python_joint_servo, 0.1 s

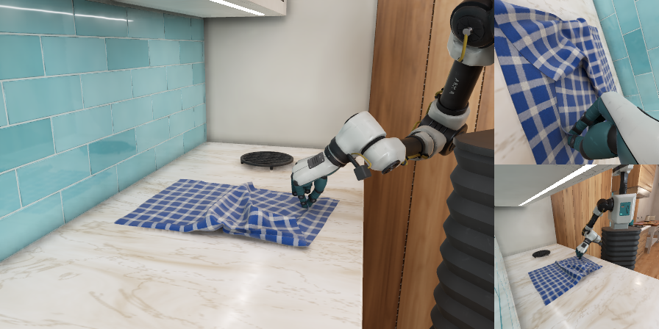R joints -31 27 128 -18 -82 38, 247 -412 17, -21 -35 -91, 88 -47 -2, 0, tips 13 41 124, 17 50 125, 6 44 67, -10 40 59, -21 40 54. Torso joints 459. Camera 825 321 376, -47 -84 -27, -87 49 0
arm.servo_j([-0.540, 0.476, 2.242, -0.311, -1.435, 0.658])
arm.gripper.move(0.000)
arm.move_thumb(0.013, 0.041, 0.124)
arm.move_index(0.017, 0.050, 0.125)
arm.move_middle(0.006, 0.044, 0.067)
arm.move_ring(-0.010, 0.040, 0.059)
arm.move_little(-0.021, 0.040, 0.054)
torso.move(0.459)

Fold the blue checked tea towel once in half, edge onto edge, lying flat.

arm.servo_j([-0.552, 0.499, 2.265, -0.299, -1.453, 0.672])
arm.move_thumb(0.018, 0.068, 0.112)
arm.move_index(0.022, 0.025, 0.113)
arm.move_middle(0.006, 0.044, 0.064)
arm.move_ring(-0.010, 0.041, 0.058)
arm.move_little(-0.021, 0.041, 0.052)
